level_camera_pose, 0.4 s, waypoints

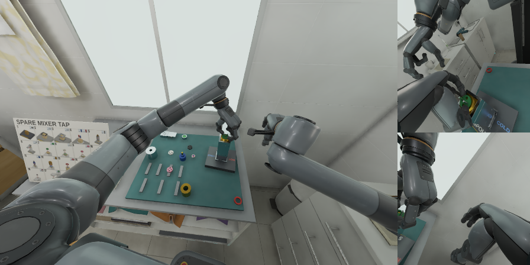R 263 354 378, 12 94 31, 34 -33 88, 65, tips 17 6 123, 27 87 125, 6 88 124, -13 41 67. L 123 415 426, -3 100 0, -76 -3 64, 12, tips 18 -26 108, 26 -64 110, 6 -45 63, -14 -43 56. Base. Head 15 43. Camera 598, 0 68 74, 100 0 0
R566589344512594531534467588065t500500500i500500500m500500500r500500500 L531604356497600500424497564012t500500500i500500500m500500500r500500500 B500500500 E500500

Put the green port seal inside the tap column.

Rr500500499 L531604357497600500424497564015t500503501i500497500
